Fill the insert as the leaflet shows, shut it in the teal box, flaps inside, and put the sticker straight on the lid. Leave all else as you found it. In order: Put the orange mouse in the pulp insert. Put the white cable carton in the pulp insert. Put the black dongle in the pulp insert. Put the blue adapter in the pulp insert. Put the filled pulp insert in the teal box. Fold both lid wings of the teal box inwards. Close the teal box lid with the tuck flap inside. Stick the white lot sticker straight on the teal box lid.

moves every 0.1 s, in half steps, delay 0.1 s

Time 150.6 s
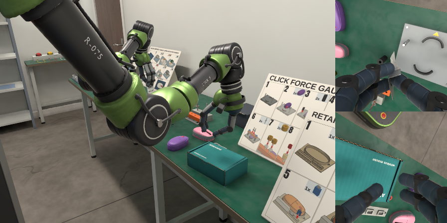C520 R531585447459589522419454536020t500481646i512518647m488518647e483545378 L475572556522595478440531574000t500507645i512496647m488494646e435547485

hold
hold
hold
B501499500
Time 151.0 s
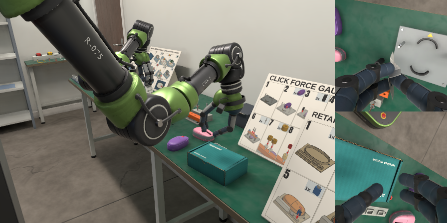C520 R531585447459589522419454536020t500481646i512518647m488518647e483545378 L473572556519596478442529576000t500507645i512496647m488494646e435547485

B507492500
B518481500
B527471499
B533465499
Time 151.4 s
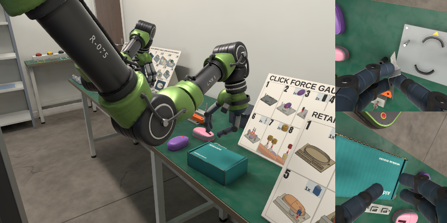C520 R534585445460589521419454536020t500481646i512518647m488518647e488545376 L476572555519595477442530576000t500507645i512496647m488494646e440547483

B533464499
B528469499
L489498503 B518480499
B507492500
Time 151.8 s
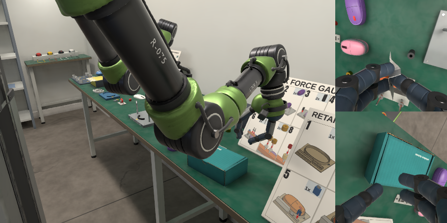C520 R556586433458588522420453536020t500481646i512518647m488518647e505545366 L500572543518596478442528577000t500507645i512496647m488494646e458547473

hold
hold
hold
hold
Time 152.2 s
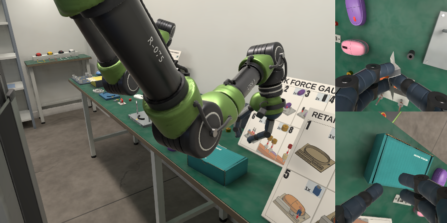C520 R554585434459589522419454536020t500481646i512518647m488518647e507545364 L497572544519596478442529576000t500507645i512496647m488494646e460547472

hold
hold
hold
hold
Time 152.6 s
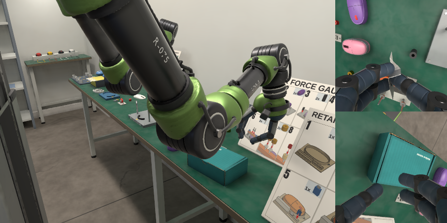C520 R556585433459588522419453536020t500481646i512518647m488518647e508545364 L499572543518596478442529577000t500507645i512496647m488494646e460547472

hold
Li500505498
hold
hold
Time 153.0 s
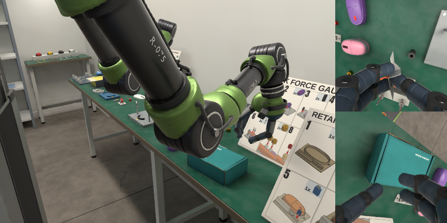C520 R555585434459589522419454536020t500481646i512518647m488518647e507545365 L498572543519596478442529576000t500507645i512496647m488494646e460547472

L503502482501494496500
L507510465503486490500
L515520438505476483500
L525524415507466475500
